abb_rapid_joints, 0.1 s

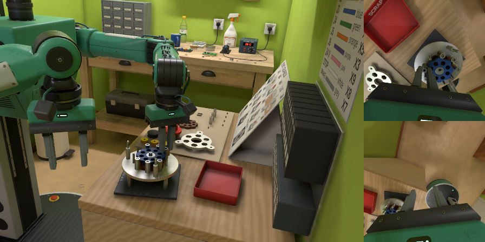R joints 90 78 -72 117 -82 106 -79, 460 -431 182, 0 0 -100, -88 -48 0, 46. L joints 91 -8 -86 66 89 -94 22, 591 -172 102, 0 0 -100, -78 -62 0, 12. Torso joints 523. Camera 766 -878 503, -17 90 -41, 98 21 6
T_ROB_R: MoveAbsJ [89.7,78.4,-71.7,116.6,-82.0,106.0,-79.4], vmax, fine, tool0;
T_ROB_R: g_MoveTo 46.0;
T_ROB_L: MoveAbsJ [90.6,-7.5,-85.9,65.9,88.9,-94.0,22.0], vmax, fine, tool0;
T_ROB_L: g_MoveTo 12.4;
Set_torso [522.5];

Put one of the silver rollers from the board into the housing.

T_ROB_L: MoveAbsJ [90.3,-7.5,-86.0,66.0,88.7,-93.8,21.9], vmax, fine, tool0;
T_ROB_L: g_MoveTo 9.7;
